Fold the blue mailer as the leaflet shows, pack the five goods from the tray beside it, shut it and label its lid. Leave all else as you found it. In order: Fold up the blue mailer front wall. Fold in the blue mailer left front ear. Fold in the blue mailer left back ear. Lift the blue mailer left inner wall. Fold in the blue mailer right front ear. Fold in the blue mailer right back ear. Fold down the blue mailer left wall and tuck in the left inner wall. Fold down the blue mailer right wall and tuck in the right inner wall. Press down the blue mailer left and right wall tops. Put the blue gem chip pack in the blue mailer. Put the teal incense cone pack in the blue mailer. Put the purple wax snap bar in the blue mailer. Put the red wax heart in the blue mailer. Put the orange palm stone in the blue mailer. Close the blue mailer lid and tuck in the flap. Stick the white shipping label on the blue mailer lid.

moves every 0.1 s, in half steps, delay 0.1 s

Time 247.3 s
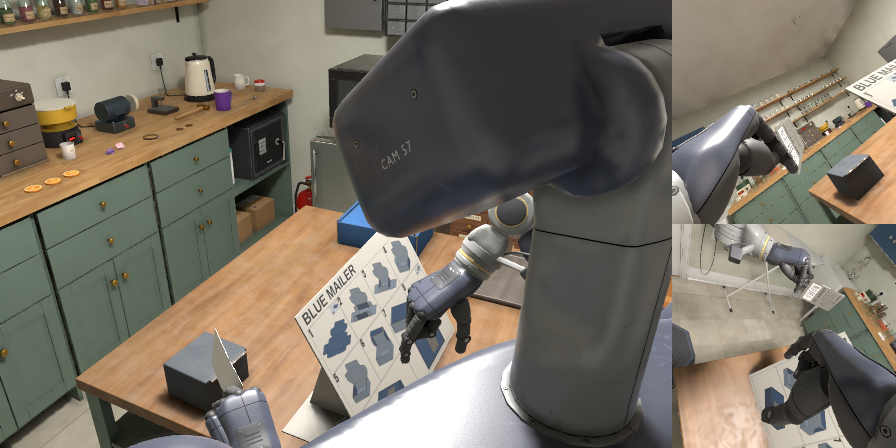C526 R532634426497600500405497470051t515501625i515592625m506544574r490541566l478539560e602627393 L463638400460550577524587456000t512439614i522476611m506452564r490457556l478458551e470653275

B466440564
B466439566
B466438566
B467439564
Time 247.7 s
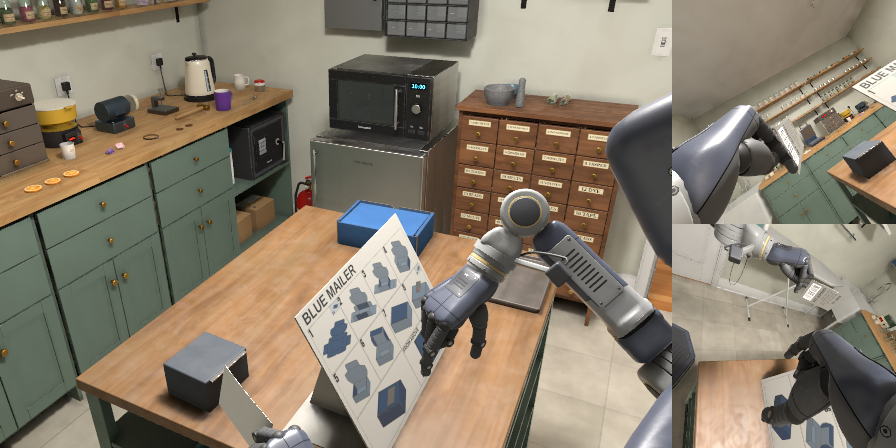C526 R539634420497600499414497450051t515501625i515592625m506544574r490541566l478539560e615627405 L477638379444550566532587463000t512439614i522476611m506452564r490457556l478458551e516653258

B467441563
B468443561
B470446557
B472451552
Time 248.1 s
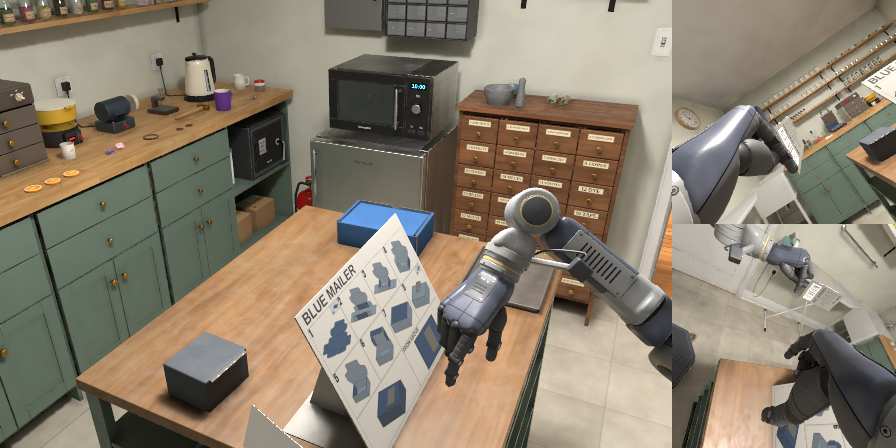C526 R546634417497600498425497434051t515501625i515592625m506544574r490541566l478539560e623627416 L492638365432550554539587469000t512439614i522476611m506452564r490457556l478458551e553653253

B474456548
B477460543
B481466537
B484473530
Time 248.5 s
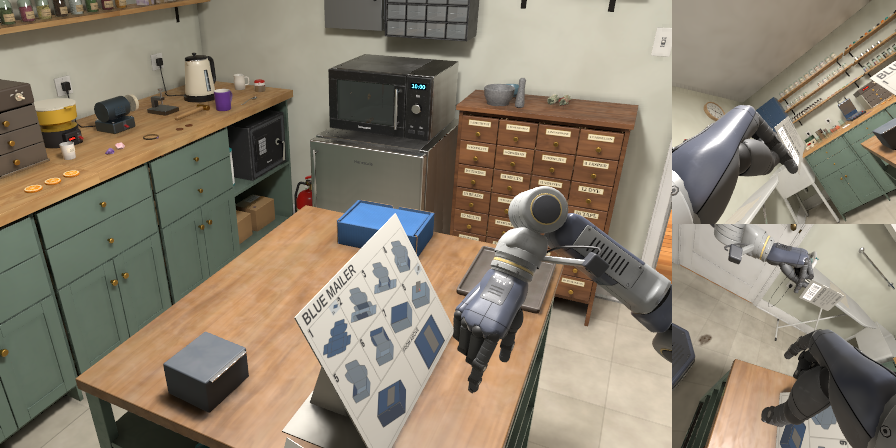C526 R552634416497600498435496424051t515501625i515592625m506544574r490541566l478539560e628627425 L506638357425550544543587475000t512439614i522476611m506452564r490457556l478458551e579653254

B487480522
B491486515
B496493508
B499497502
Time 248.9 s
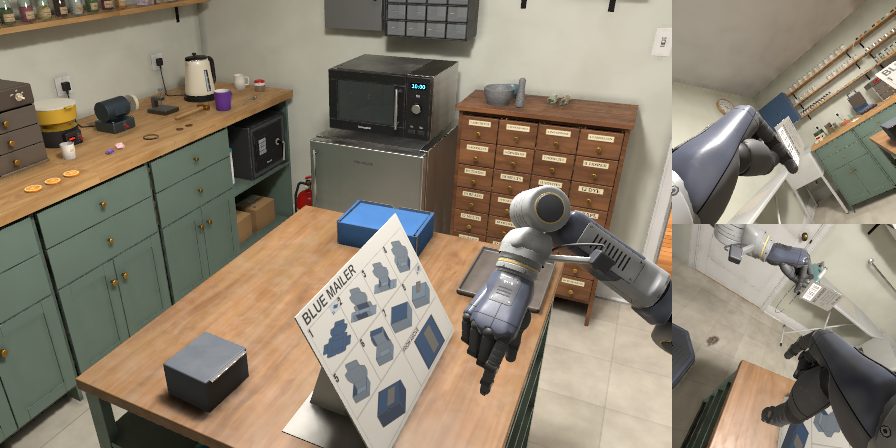C526 R554634415497600498439496421051t515501625i515592625m506544574r490541566l478539560e629627428 L511638354423550539544587477000t512439614i522476611m506452564r490457556l478458551e588653255

B500496499
B501492500
B501488500
B501483500
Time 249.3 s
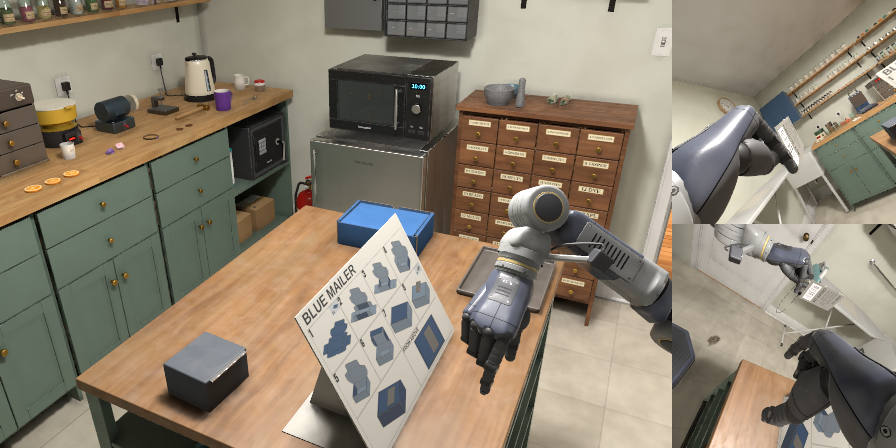C526 R554634416497600498440497420051t515501625i515592625m506544574r490541566l478539560e631627431 L512638355423550539545587478000t512439614i522476611m506452564r490457556l478458551e590653258

B501479499
B501475500
B502472500
B502468500
